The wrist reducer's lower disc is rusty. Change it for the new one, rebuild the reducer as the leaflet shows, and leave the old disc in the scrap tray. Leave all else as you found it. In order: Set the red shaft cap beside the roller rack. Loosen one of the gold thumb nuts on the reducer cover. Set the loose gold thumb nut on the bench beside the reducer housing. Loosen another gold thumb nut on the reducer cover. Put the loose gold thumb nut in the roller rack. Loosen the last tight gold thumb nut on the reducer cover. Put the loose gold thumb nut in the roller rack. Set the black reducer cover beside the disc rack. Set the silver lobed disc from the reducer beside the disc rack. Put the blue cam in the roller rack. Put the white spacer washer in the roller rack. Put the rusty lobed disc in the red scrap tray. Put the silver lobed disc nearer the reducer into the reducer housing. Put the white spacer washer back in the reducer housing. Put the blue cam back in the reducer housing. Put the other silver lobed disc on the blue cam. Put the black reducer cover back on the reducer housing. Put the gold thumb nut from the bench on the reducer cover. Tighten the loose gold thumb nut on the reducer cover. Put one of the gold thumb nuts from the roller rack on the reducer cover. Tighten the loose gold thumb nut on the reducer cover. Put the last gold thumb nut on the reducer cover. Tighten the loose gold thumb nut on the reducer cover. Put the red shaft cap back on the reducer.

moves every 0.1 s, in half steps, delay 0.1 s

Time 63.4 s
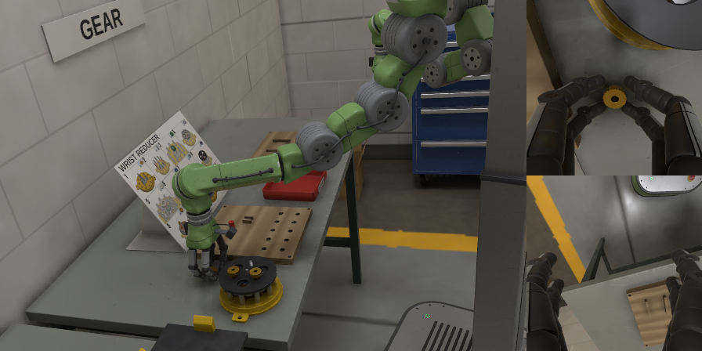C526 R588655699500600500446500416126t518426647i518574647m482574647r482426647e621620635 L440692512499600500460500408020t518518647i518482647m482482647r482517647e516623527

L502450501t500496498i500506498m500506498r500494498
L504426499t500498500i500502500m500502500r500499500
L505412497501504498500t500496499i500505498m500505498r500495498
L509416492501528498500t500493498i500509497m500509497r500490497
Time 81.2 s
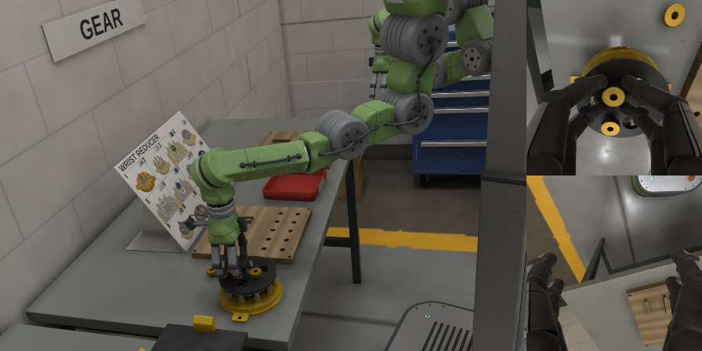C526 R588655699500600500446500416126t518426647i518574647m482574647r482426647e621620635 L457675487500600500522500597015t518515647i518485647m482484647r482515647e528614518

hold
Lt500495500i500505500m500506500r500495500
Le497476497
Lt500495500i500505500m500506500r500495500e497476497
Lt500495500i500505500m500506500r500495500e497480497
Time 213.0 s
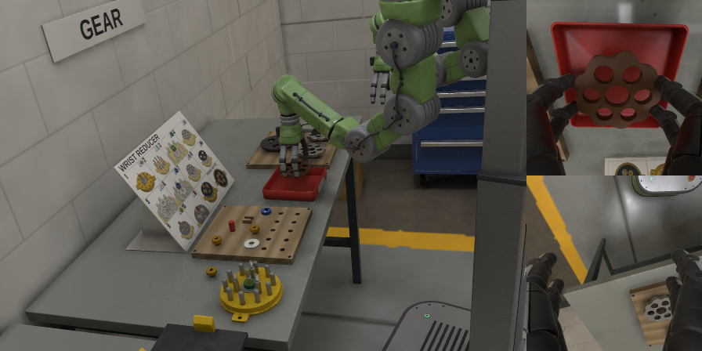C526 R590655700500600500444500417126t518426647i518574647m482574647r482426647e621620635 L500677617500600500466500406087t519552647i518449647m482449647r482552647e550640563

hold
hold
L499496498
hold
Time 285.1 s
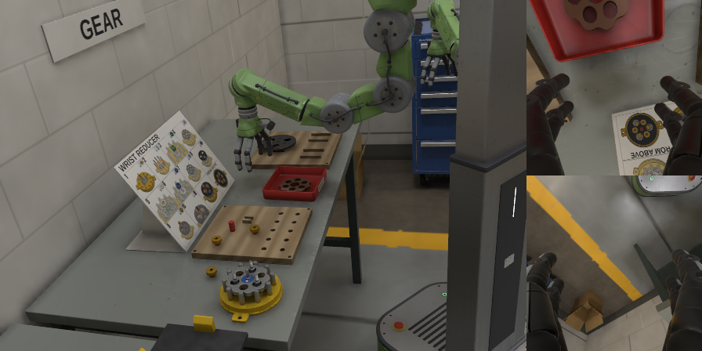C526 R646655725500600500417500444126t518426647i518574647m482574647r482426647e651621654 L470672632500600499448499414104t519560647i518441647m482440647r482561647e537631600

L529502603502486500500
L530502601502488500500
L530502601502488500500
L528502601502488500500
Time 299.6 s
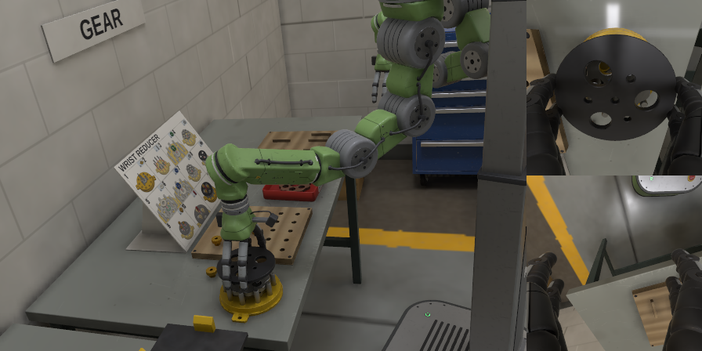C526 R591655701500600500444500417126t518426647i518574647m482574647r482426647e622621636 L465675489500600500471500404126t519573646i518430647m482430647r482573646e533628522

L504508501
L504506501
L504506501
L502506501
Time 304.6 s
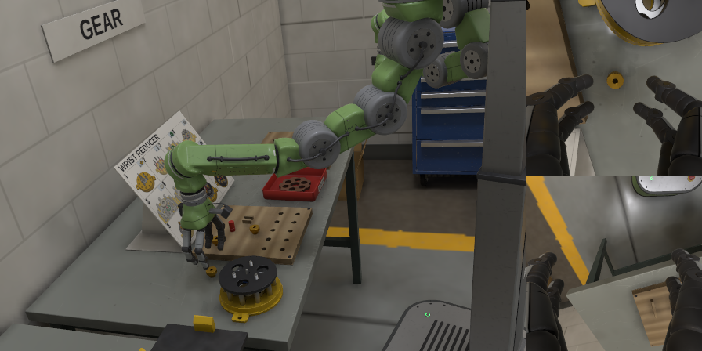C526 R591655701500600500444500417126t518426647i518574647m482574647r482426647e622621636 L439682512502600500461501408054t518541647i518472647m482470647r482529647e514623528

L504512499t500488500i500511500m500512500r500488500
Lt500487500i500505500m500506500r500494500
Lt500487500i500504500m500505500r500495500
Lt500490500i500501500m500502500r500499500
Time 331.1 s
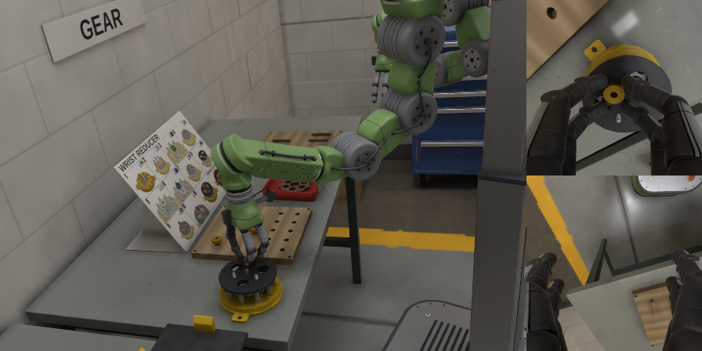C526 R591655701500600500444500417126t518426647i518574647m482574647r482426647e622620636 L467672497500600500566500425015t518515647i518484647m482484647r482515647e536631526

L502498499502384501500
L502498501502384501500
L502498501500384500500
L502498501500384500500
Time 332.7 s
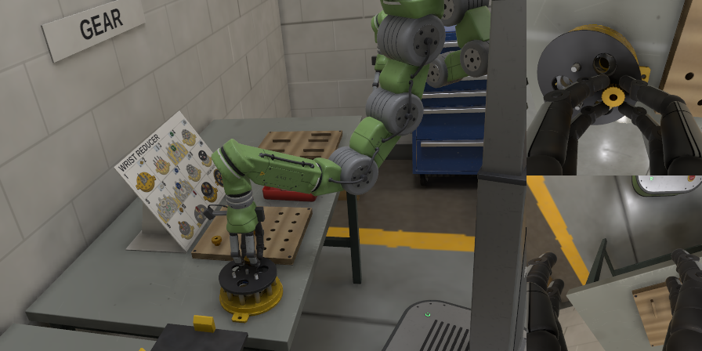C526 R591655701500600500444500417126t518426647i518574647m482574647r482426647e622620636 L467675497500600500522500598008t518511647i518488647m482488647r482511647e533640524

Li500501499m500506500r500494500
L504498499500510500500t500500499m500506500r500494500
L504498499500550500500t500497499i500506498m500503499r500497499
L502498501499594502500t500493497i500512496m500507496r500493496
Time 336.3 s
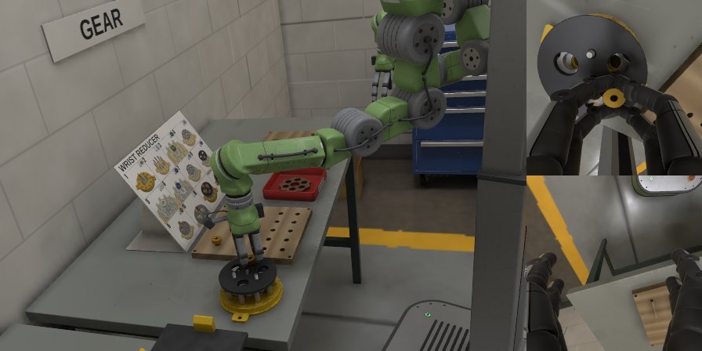C526 R591655701500600500444500417126t518426647i518574647m482574647r482426647e622621636 L467675497500600500475500597000t519505646i518493646m482494646r482506646e538617527

L504492501500490500500t499495497i500511495m500509496r500490495
L504484501500450500500t499503499i500500498m500499499r500501498
L504478499499406502500t500509500i500493500m500492500r500508500
L504478501499386502500t500508501i500491501m500491501r500510501
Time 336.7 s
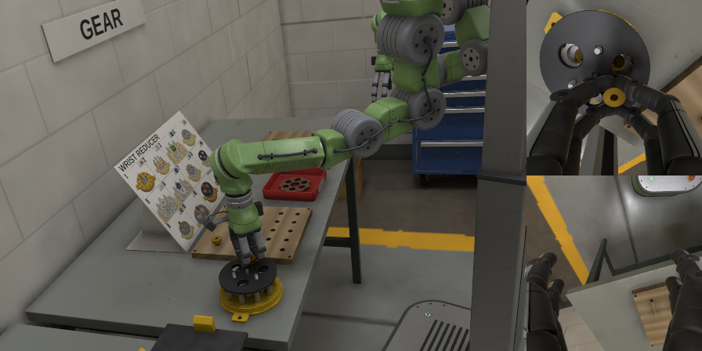C526 R591655701500600500444500417126t518426647i518574647m482574647r482426647e622621636 L467675496500600500451500587000t519508646i518493646m482493646r482507646e538617527

L504486501500382500500t500507501i500491501m500491501r500509501
L504498501500382500500t500503501i500495501m500496501r500505501
L502502501500384500500t500501500i500499500m500499500r500501500
L500502500502384501500t500499500m500501500
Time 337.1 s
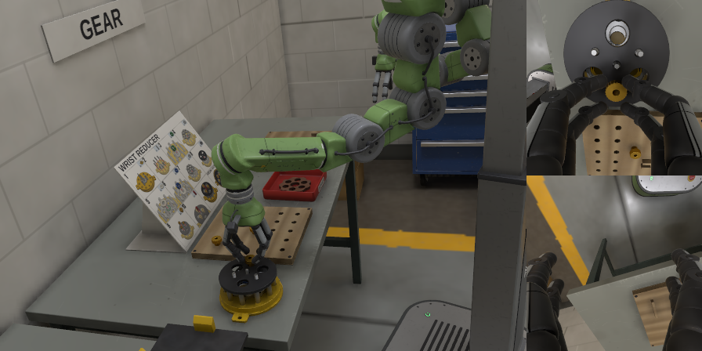C526 R591655701500600500444500417126t518426647i518574647m482574647r482426647e622621636 L468672497499600500400499505016t519516647i518484647m482484647r482516647e538622526

L500498500500382500500
L502498501500384500500r500499500
L504498499502384501500
L504498499502384501500
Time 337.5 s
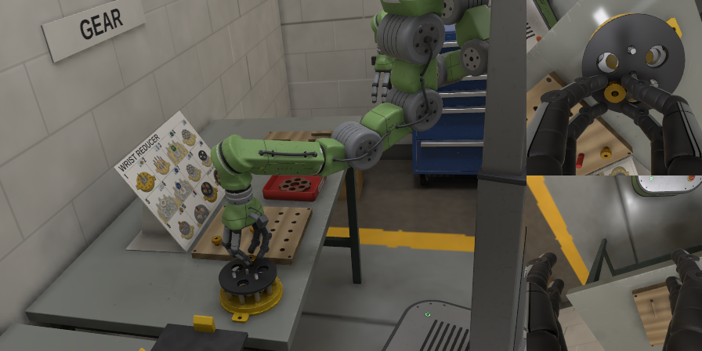C526 R591655701500600500444500417126t518426647i518574647m482574647r482426647e622621636 L467673497499600500434500425014t519515647i518485647m482485647r482515647e537626526

L502498501500384500500
L502498501500384500500
L502500501502384501500
L502500501502384501500
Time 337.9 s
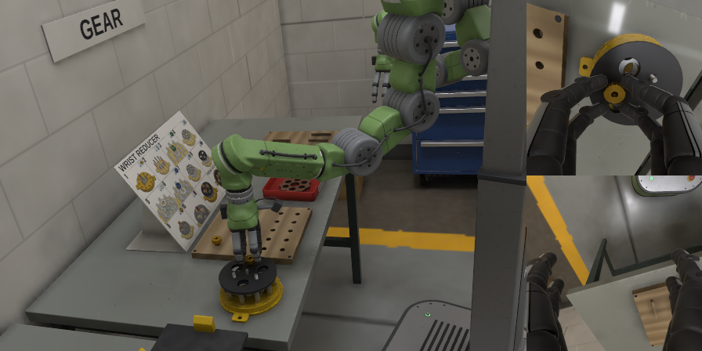C526 R591655701500600500444500417126t518426647i518574647m482574647r482426647e622621636 L467673497499600500516500401014t519515647i518485647m482485647r482515647e536630526

L502498501501384498500
L502498499500384500500
L502498499500384500500
L502498501500384500500
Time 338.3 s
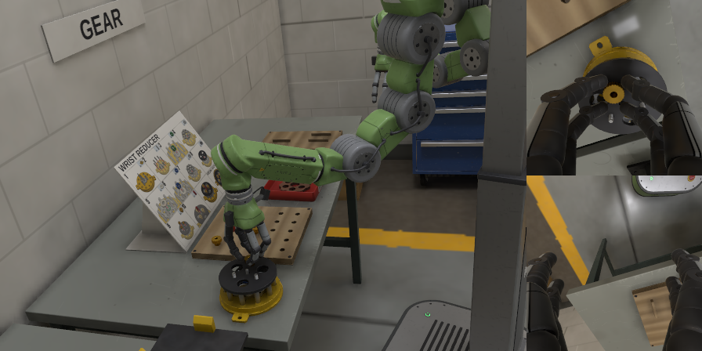C526 R591655701500600500444500417126t518426647i518574647m482574647r482426647e622621636 L467673496500600500581500442014t519515647i518485647m482485647r482515647e535633525

L502498501500384500500
L502498501502384501500
L502498499501384502500
L504498499500384500500
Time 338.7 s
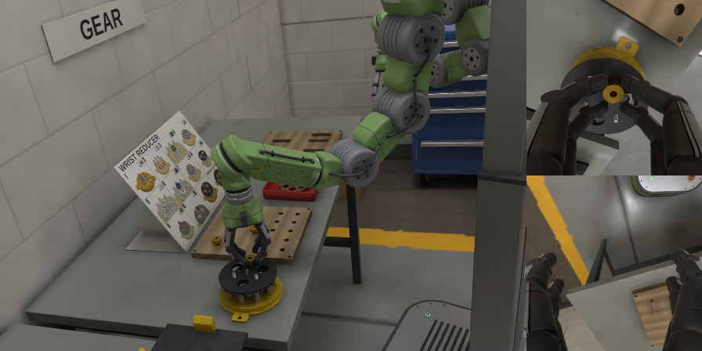C526 R591655701500600500444500417126t518426647i518574647m482574647r482426647e622621636 L467673497499600500593500537014t519515647i518485647m482485647r482515647e534636525

L504500501500384500500
L502508501500384500500
L502514501500392500500
L502510501500434500500
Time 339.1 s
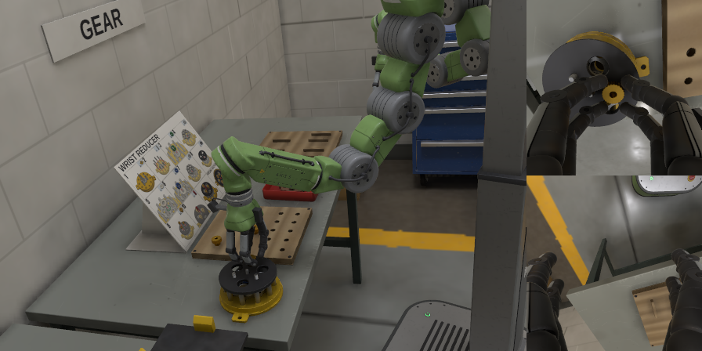C526 R591655701500600500444500417126t518426647i518574647m482574647r482426647e622621636 L467675497500600500532500595014t519515647i518485647m482485647r482515647e534640525

L502502501500478500500
hold
hold
Lt500495500i500505500m500505500r500495500
L502498499
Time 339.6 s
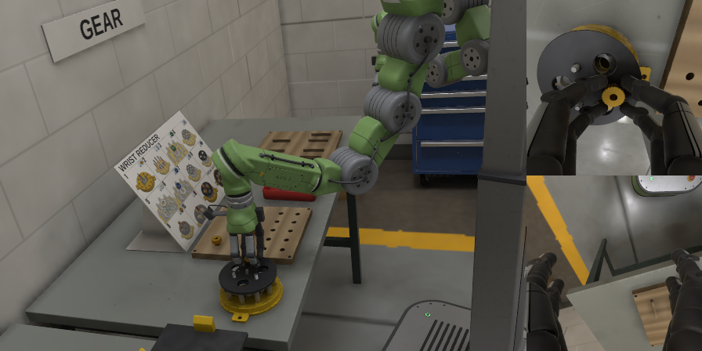C526 R591655701500600500444500417126t518426647i518574647m482574647r482426647e622621636 L467675497500600500522500598014t519515647i518485647m482485647r482515647e533640525

L502498499499500502500t500495500i500505500m500505500r500495500
Lt500499500i500501500m500505500r500495500
Lm500505500r500495500
L502498501500508500500m500505500r500495500
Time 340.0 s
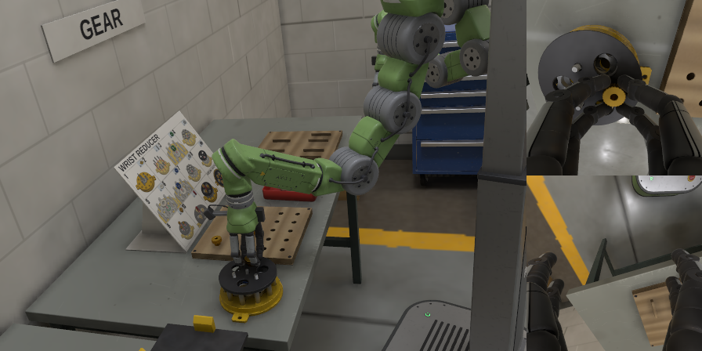C526 R591655701500600500444500417126t518426647i518574647m482574647r482426647e622621636 L467675496499600500522500598007t519511647i518488647m482491647r482509647e534640525

L502498501500550500500t500496499i500506498m500504498r500496498
L504498501500594500500t500491496i500514494m500510494r500489494
L502498501500612500500t500487494i500520491m500516491r500483490
L502498501500616500500t499487493i500522489m500519490r500481489
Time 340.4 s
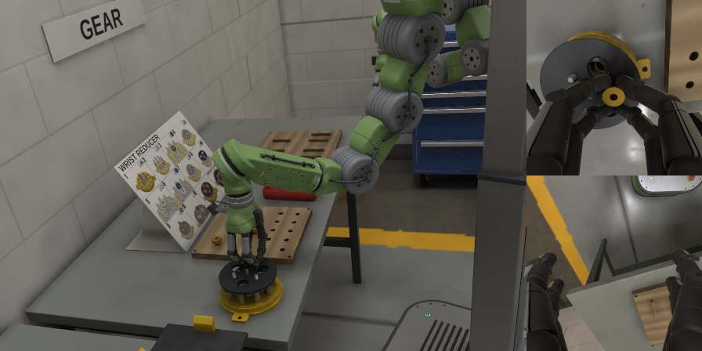C526 R591655701500600500444500417126t518426647i518574647m482574647r482426647e622621636 L467675496500600500565500576002t519508646i518490646m482494646r482506646e534639525

L504496501500618500500t499487493i500522488m500520488r500479488
L504496501500616500500t499487494i500523488m500519489r500481490
L504496501499616502500
L504496501499618502500t499488494
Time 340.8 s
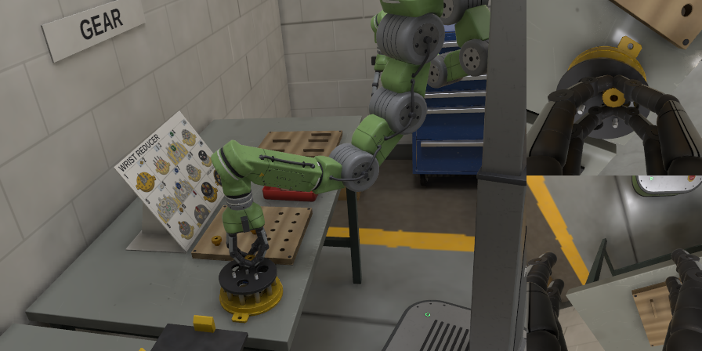C526 R591655701500600500444500417126t518426647i518574647m482574647r482426647e622621636 L467675496500600500600500509000t519504644i518492645m482497644r482503644e534638525

L504496501498616499500t499488493m500519489
L504496501498616499500m500520489r500480488
L506496502500618500500
L506496502500616500500
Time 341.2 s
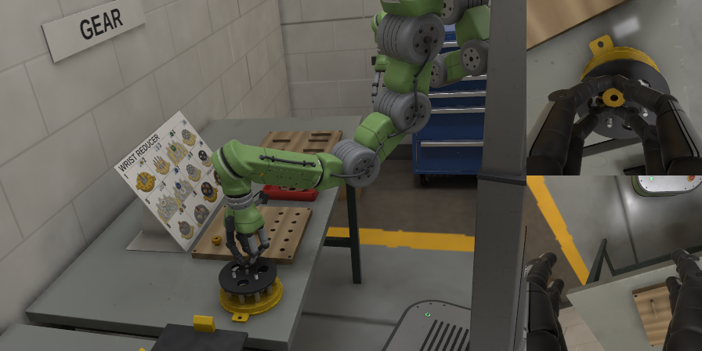C526 R591655701500600500444500417126t518426647i518574647m482574647r482426647e622621636 L467675496500600500561500420000t519504644i518492646m482497645r482503645e535635525

L506496502498616499500
L506496502498616499500
L506496502500616500500
L506496500500616500500
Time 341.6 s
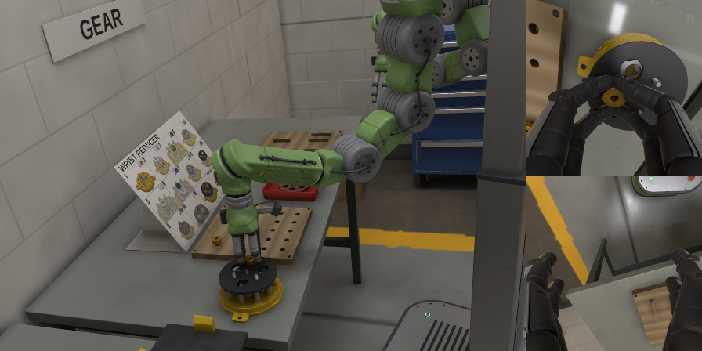C526 R591655701500600500444500417126t518426647i518574647m482574647r482426647e622621636 L467675497500600500476500403000t519504644i518493646m482498645r482504645e536632526

L504498499500616500500i500523488
L504496499498618499500
L504496499498616501500
L504496499499616502500
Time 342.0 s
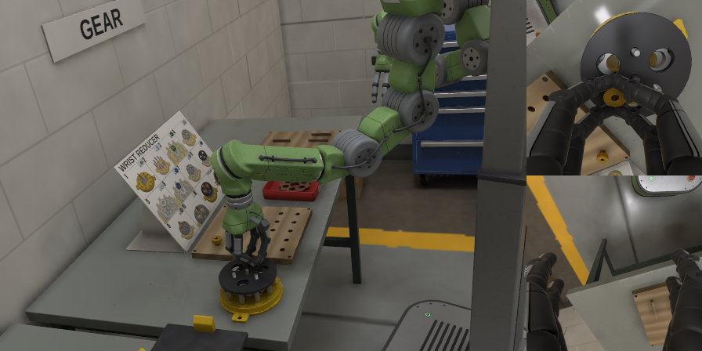C526 R591655701500600500444500417126t518426647i518574647m482574647r482426647e622621636 L467675497500600500415500448000t519504644i518493646m482498645r482504645e537629526

L502496499500616500500
L502498499498616499500
L504498501498618501500t499492496i500518490m500515491r500480489
L502498501500618500500t499491496i500521488m500517490r500477487
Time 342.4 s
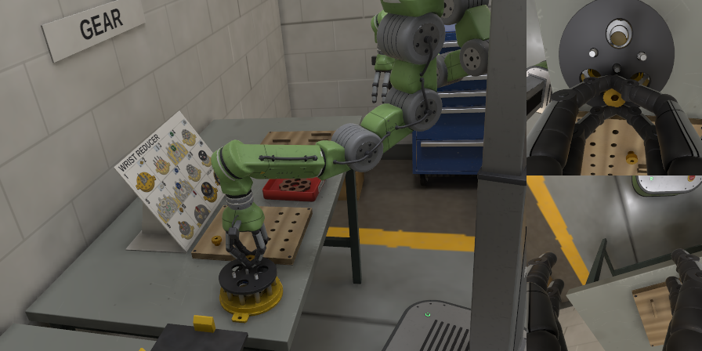C526 R591655701500600500444500417126t518426647i518574647m482574647r482426647e622621636 L467676496500600500410500543000t520501643i518493646m482500644r482508646e538625526

L502496501500618500500i500523487m500517490r500474486
L501496502500610500500
L495498503499570502500i500527486m500519489
L489498503499528504500i500528485r500473486
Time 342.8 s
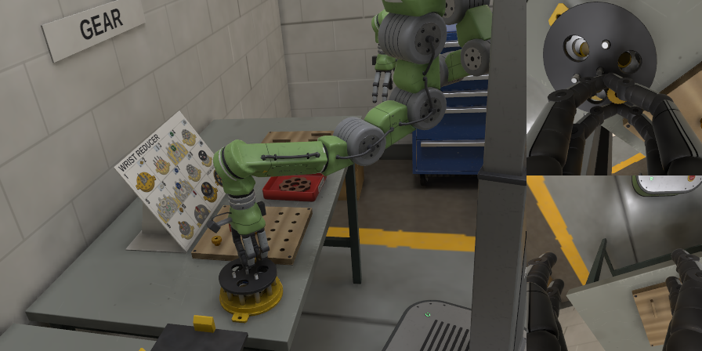C526 R592655701500600500444500417126t518426647i518574647m482574647r482426647e622621636 L469675496500600500468500595000t523496641i518490648m482498645r482508647e538622526

L497504505500508500500t496495498
hold
hold
Lt498494497r500474485
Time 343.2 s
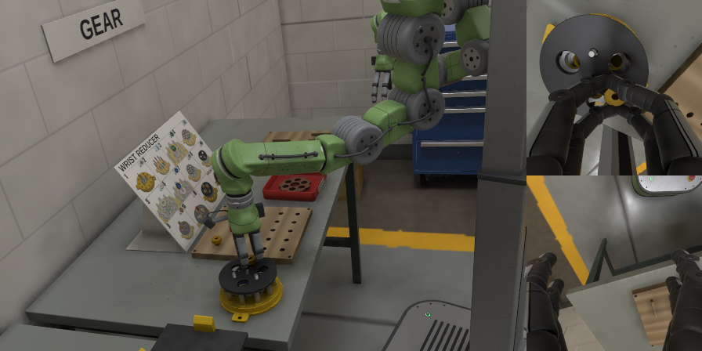C526 R591655701500600500444500417126t518426647i518574647m482574647r482426647e622621636 L467675496500600500475500597000t521497641i518490648m482497645r482507647e538622526

Lt499494497
Lt499500500i500520489m500513493r500482490
L501500502t499511504i500506496m500499499r500497497
L501498502t497518505i500496498m500488501r500508499
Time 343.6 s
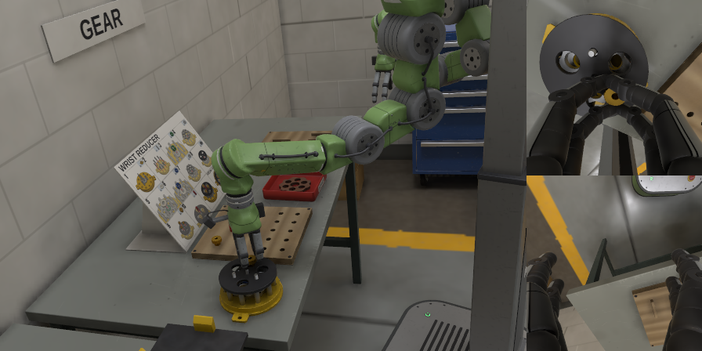C526 R591655701500600500444500417126t518426647i518574647m482574647r482426647e622621636 L467675496500600500475500597000t521497641i518490648m482497645r482507647e538622526

Lt498518505i500494499m500488502r500509500
L503496503t499515504m500489502
L504492501t499508502r500505501
L502488501t499502500m500498500r500502500
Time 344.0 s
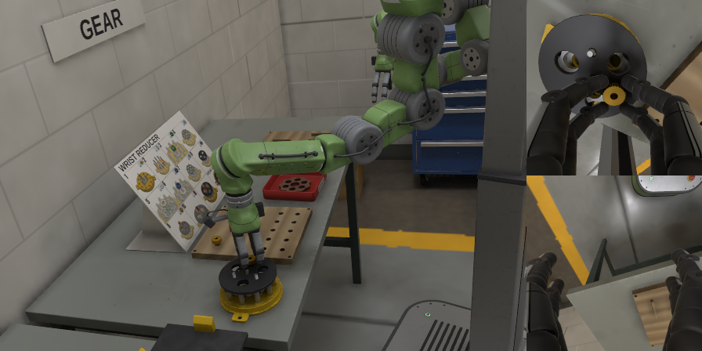C526 R591655701500600500444500417126t518426647i518574647m482574647r482426647e622621636 L467674497500600500475500597016t519517647i518485647m482484647r482515647e538621526

L502488501t499499500
hold
hold
L502498499
hold
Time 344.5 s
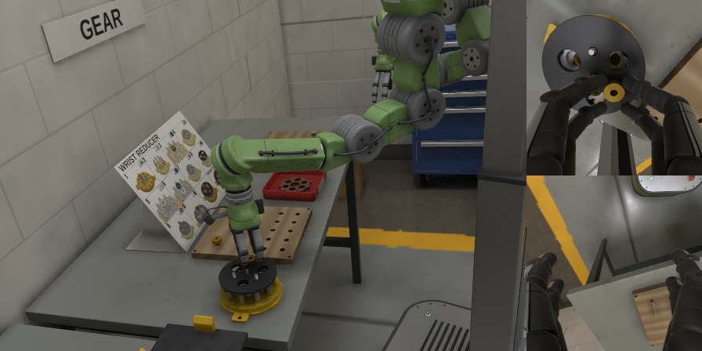C526 R591655701500600500444500417126t518426647i518574647m482574647r482426647e622621636 L467673497500600500475500597016t518516647i518484647m482484646r482516646e538621526

hold
hold
L502484509500488500500
L502470523500470500500
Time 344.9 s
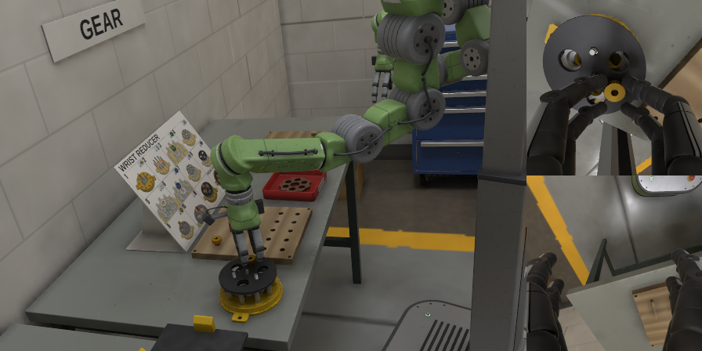C526 R591655701500600500444500417126t518426647i518574647m482574647r482426647e622621636 L467672497500600500471500596016t518516647i518484647m482484646r482516646e538620527

L502472546500440500500
L501480566500412500500
L501490575500400500500
L503496575502398501500
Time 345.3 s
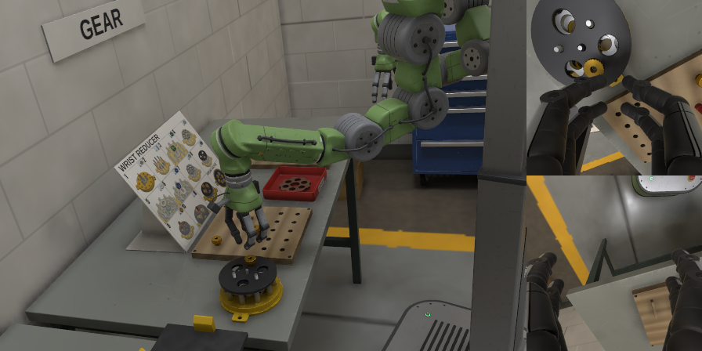C526 R591655701500600500444500417126t518426647i518574647m482574647r482426647e622621636 L467667508499600499429500570016t518516647i518484647m482484646r482516646e539621530

L501498575502398501500
L501500575502398501500
L502500573502398501500
L502498573502396499500
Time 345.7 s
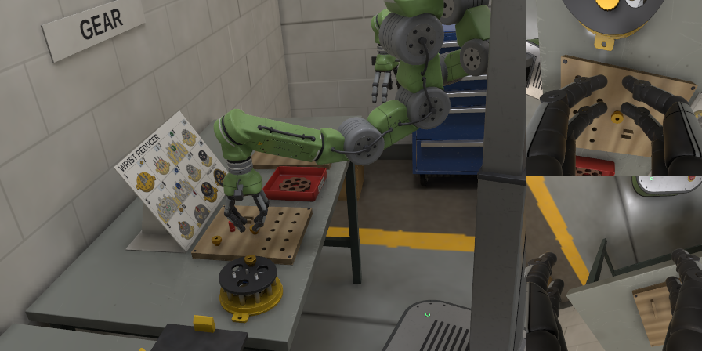C526 R591655701500600500444500417126t518426647i518574647m482574647r482426647e622621636 L467667527499600499401499490016t518516647i518484647m482484646r482516646e541628537

L501500575502396499500
L501504575502398501500
L500516570502402501500
L500532564502410501500
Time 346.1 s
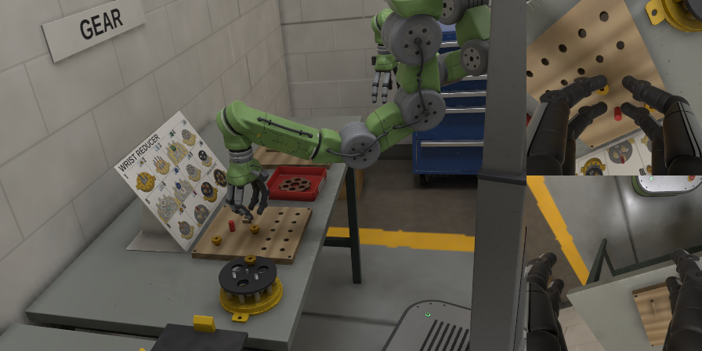C526 R591655701500600500444500417126t518426647i518574647m482574647r482426647e622621636 L467669543499600500436499423016t518516647i518484647m482484646r482516646e540633542

L502552540500444500500
L503562511
L502542499502498501500
Le509474498
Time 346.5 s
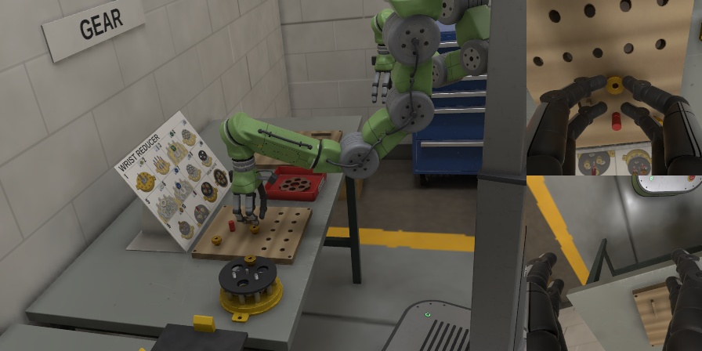C526 R591655701500600500444500417126t518426647i518574647m482574647r482426647e622621636 L467680548500600499457499410016t518516647i518484647m482484646r482516646e541641544

L502500499502500501500
hold
L502500501e494512500
L500514500e496516499
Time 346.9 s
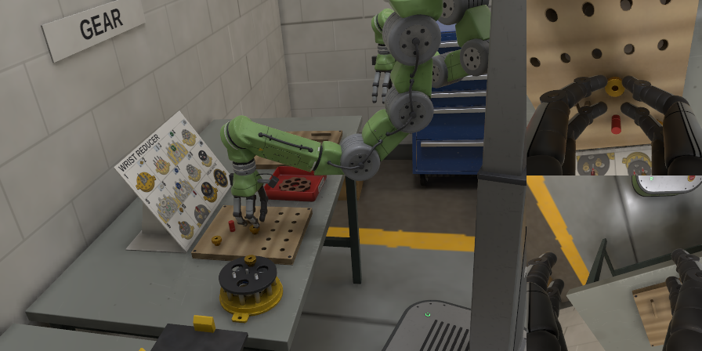C526 R591655701500600500444500417126t518426647i518574647m482574647r482426647e622621636 L467680548500600500457500410016t518516647i518484647m482484646r482516646e540642543

L498530499501500498500
L501530498
L502522499
hold
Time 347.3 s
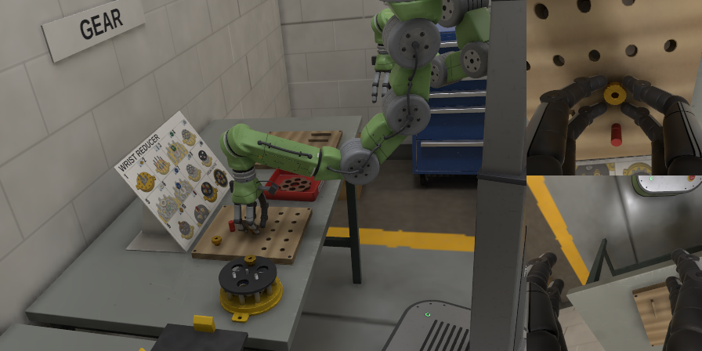C526 R591655701500600500444500417126t518426647i518574647m482574647r482426647e622621636 L467686548501600500457500410016t518516647i518484647m482484646r482516646e540644543

hold
hold
hold
Lt500497500i500503500m500502500r500498500
Lt500495500i500505500m500504500r500496500
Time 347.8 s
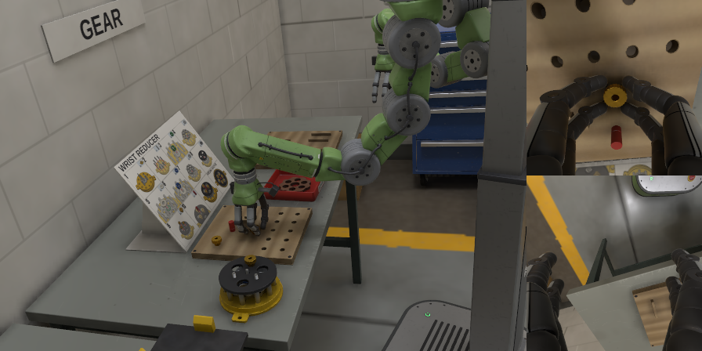C526 R591655701500600500444500417126t518426647i518574647m482574647r482426647e622621636 L467687548501600500457500410015t518515647i518484647m482484646r482516646e541645543

Lt500495500i500505500m500504500r500496500
L502500499t500494500i500505500m500505500r500495500
Lt500494500i500505500m500505500r500495500
Lt500494500i500505500m500505500r500495500
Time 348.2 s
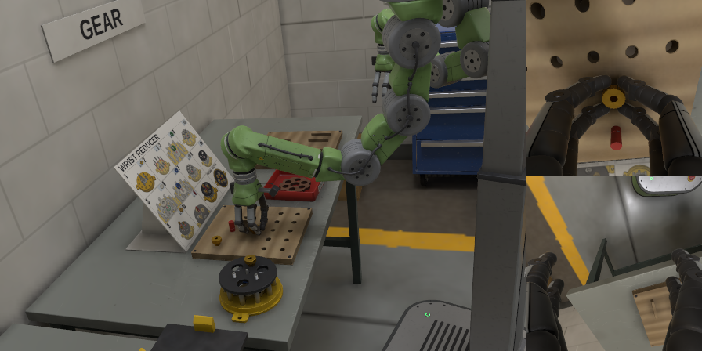C526 R591655701500600500444500417126t518426647i518574647m482574647r482426647e622621636 L467687548501600500457500410005t518510647i518489647m482488647r482512646e541645543

Lt500500499i500506500m500499500r500495500
Lt500497499i500504499m500503499r500497499
Lt500493496i500510495m500509496r500492496
Lt500488495i500515492m500516493r500486493
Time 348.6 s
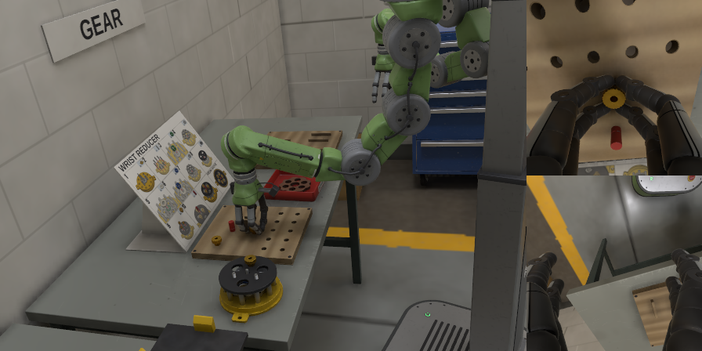C526 R591655701500600500444500417126t518426647i518574647m482574647r482426647e622621636 L467687548501600500457500410000t518507647i518493647m482490647r482508647e541645543

Lt500487494i500517491m500518492r500484492
Lt500490495i500513493m500513494r500488494
Lt500492497i500511495m500509496r500491496
hold
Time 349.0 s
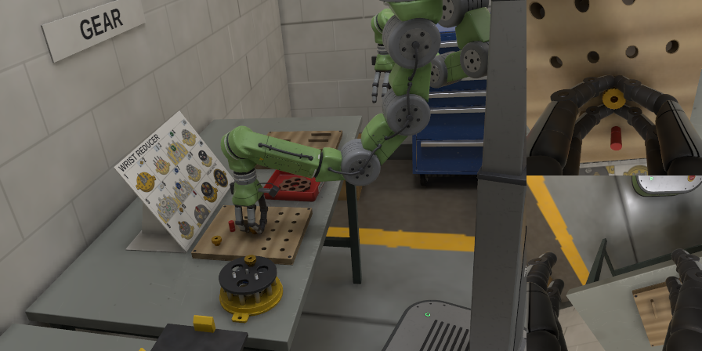C526 R591655701500600500444500417126t518426647i518574647m482574647r482426647e622621636 L467687548501600500457500410000t519505646i518493646m482494645r482507645e541645543

hold
L502476501
L500450500499500502500m500510496r500490496
L501424498499498502500t499491496i500512494r500489495
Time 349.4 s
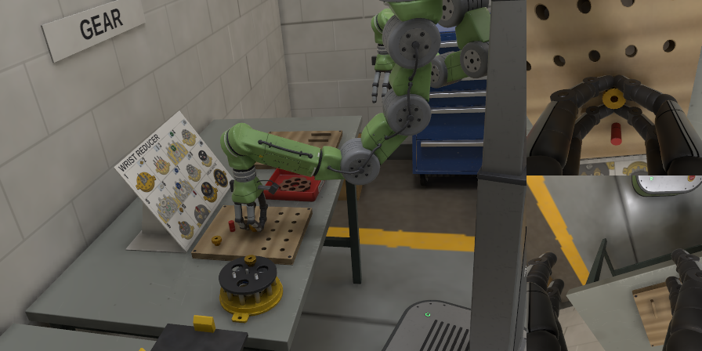C526 R591655701500600500444500417126t518426647i518574647m482574647r482426647e622621636 L467682548500600500457500410000t519505646i518493647m482493645r482507646e540643544

L502410492500488500500t499490495i500514493m500512494r500488494
L498426468501452498500t499489494i500516492m500514493r500486493
L494456445501416498500i500517492m500515493r500485493
L493480434500398500500
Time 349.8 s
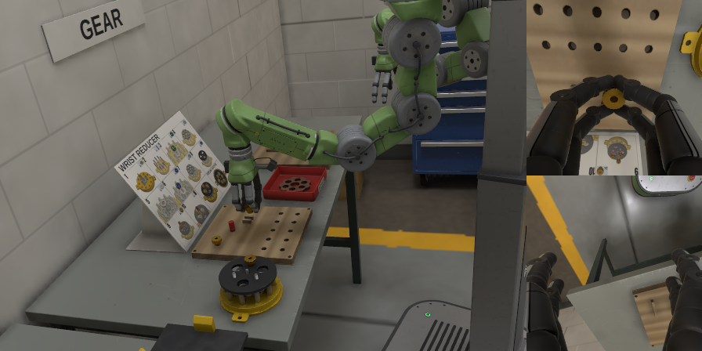C526 R592655701500600500444500417126t518426647i518574647m482574647r482426647e622621636 L466667542500600500491500400000t519505646i518493646m482494645r482506645e538632541

L491492431500394500500
L491498431500394500500
L493498434500396500500
L493498434500396500500
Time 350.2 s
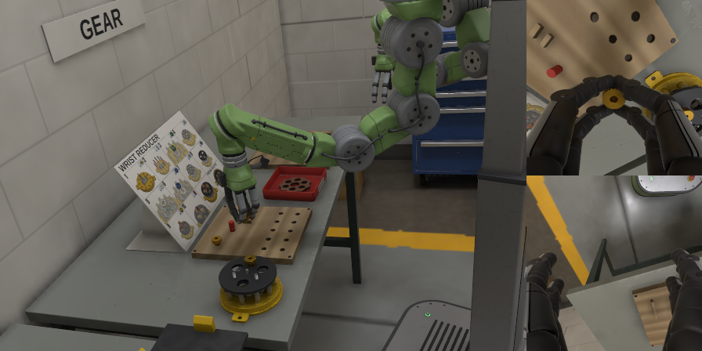C526 R591655701500600500444500417126t518426647i518574647m482574647r482426647e622621636 L464666529500600500558500419000t519505646i518493646m482494645r482506645e536632538

L493496434500394500500
L494498434500394500500
L493498434498394499500
L492498434498394499500
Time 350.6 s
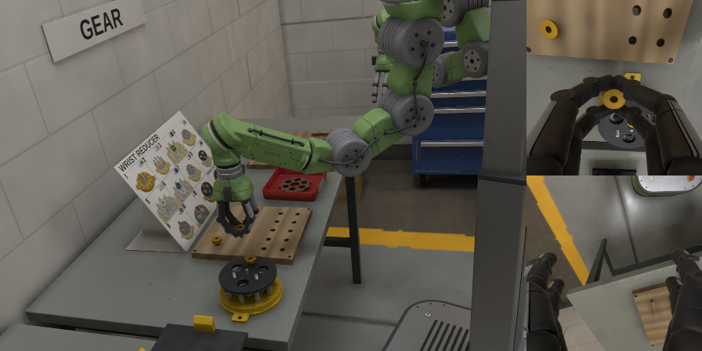C526 R591655701500600500444500417126t518426647i518574647m482574647r482426647e622621636 L461666512501600501600499497000t519505646i518493646m482494645r482506645e531631530

L492498436498396501500
L493498434499396502500
L494500434499394502500
L494504434498394499500
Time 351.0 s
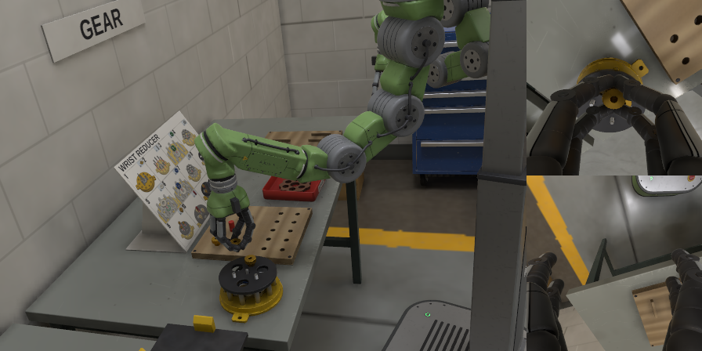C526 R591655701500600500444500417126t518426647i518574647m482574647r482426647e622621636 L459667497500600501571499570000t519505646i518493646m482494645r482506645e526632523

L493512438498400499500
L495520455499428502500
L500524475499458502500
L502516492498482501500
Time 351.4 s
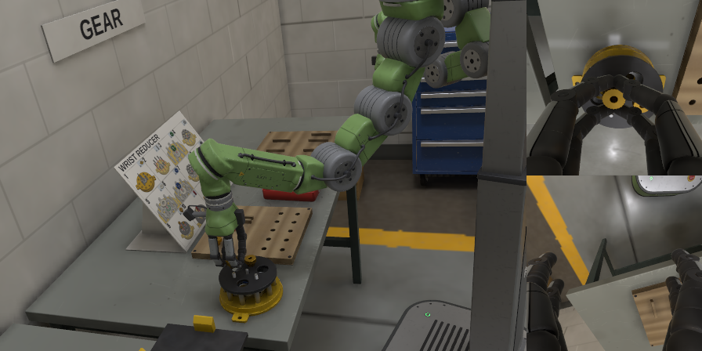C526 R591655701500600500444500417126t518426647i518574647m482574647r482426647e622621636 L457671487501600501523499597000t519505646i518493646m482494645r482506645e523634518

L504502501498496501500
Lt500491496i500514493m500512495r500488495
Lt500492497i500512495m500509496r500491496
hold
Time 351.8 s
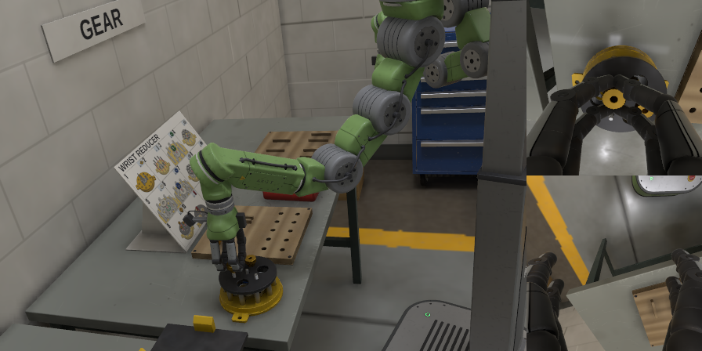C526 R591655701500600500444500417126t518426647i518574647m482574647r482426647e622621636 L458672487500600500521500598000t519505646i518493646m482494646r482507646e524634518

L500500500
L499502502499500502500t499492496m500510495r500490495
L501502502i500513494
L502504501
